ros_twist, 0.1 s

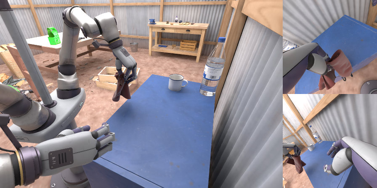R 492 -394 168, -4 88 -48, 100 8 5, 35, tips 16 26 137, 25 77 137, 6 77 137, -14 78 134. L 497 -71 154, -20 6 -98, -93 32 21, 0, tips 12 -49 135, 23 -58 139, 6 -71 138, -12 -56 131. Camera 658 -655 463, -11 83 -54, 99 12 -2

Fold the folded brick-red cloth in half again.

right_twist: {linear: {x: 0.000, y: 0.000, z: 0.000}, angular: {x: 0.00, y: 0.00, z: 0.00}}
right_gripper: {position: 0.035}
right_thumb: {thumb_x: 0.000, thumb_y: 0.000, thumb_z: 0.000}
right_index: {index_x: 0.000, index_y: 0.000, index_z: 0.000}
right_middle: {middle_x: 0.000, middle_y: 0.000, middle_z: 0.000}
right_ring: {ring_x: 0.000, ring_y: 0.000, ring_z: 0.000}
left_twist: {linear: {x: 0.000, y: 0.000, z: 0.000}, angular: {x: 0.00, y: 0.00, z: 0.00}}
left_gripper: {position: 0.000}
left_thumb: {thumb_x: 0.000, thumb_y: 0.000, thumb_z: 0.000}
left_index: {index_x: 0.000, index_y: 0.000, index_z: 0.000}
left_middle: {middle_x: 0.000, middle_y: 0.000, middle_z: 0.000}
left_ring: {ring_x: 0.000, ring_y: 0.000, ring_z: 0.000}
